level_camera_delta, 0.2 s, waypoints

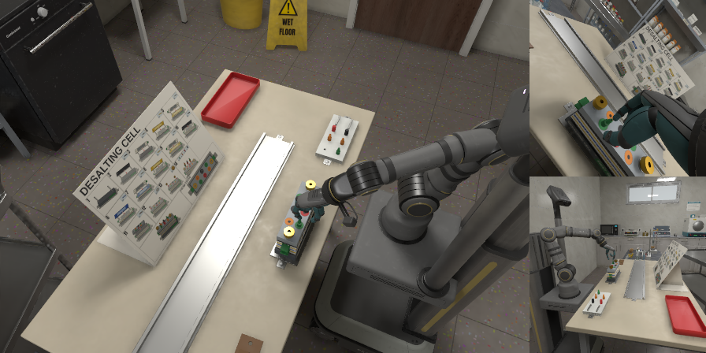R 102 893 532, -1 100 0, -97 -1 24, 12, tips 13 22 104, 13 57 105, 6 37 63. Base. Camera 1033, 0 80 60, 100 0 0

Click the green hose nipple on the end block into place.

R502504499499499500501t501500500i500500500m500500500 B500499500
